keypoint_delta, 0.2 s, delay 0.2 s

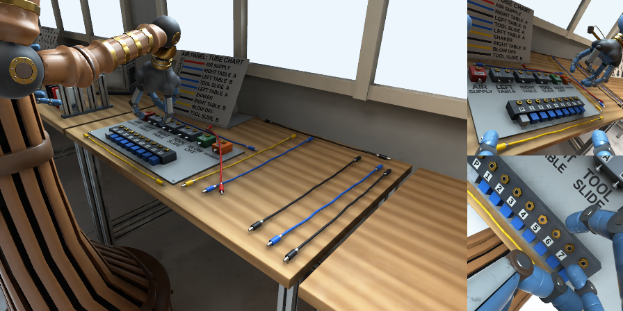R -265 345 1044, -28 90 33, 61 43 -67, 0, tips 0 34 122, 45 0 179, 0 52 179, -45 0 179. L -665 261 1172, 98 -2 19, 5 -95 -32, 195, tips 0 110 179, 110 0 179, 0 -110 179, -110 0 179. Camera 505, 0 44 90, 100 0 0

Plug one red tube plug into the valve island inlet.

R538489465514511486520510478t500500499i500500500m500502500r500500500 L500500500500500500500500500
